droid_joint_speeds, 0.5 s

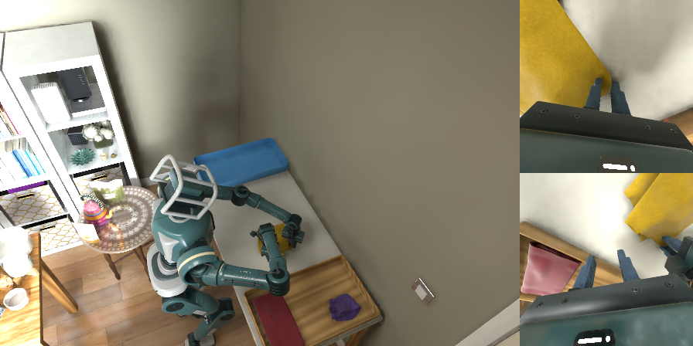R joints 102 37 -111 119 -97 78 -58, 402 -143 886, 14 -11 -98, 64 77 0, 40. L joints 75 -13 -96 30 -96 73 90, 566 -60 775, 4 -4 -100, 71 -70 6, 18. Torso joints 355. Base. Camera -37 -936 2451, 27 62 -73, 93 -36 4

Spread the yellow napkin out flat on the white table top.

[0.00, 0.00, 0.00, 0.00, 0.00, 0.00, 0.00, 0.64, 0.01, 0.18, -0.02, 0.34, -0.05, -0.07, 0.17, 0.92, 0.000, 0.000, 0.000, 0.000]
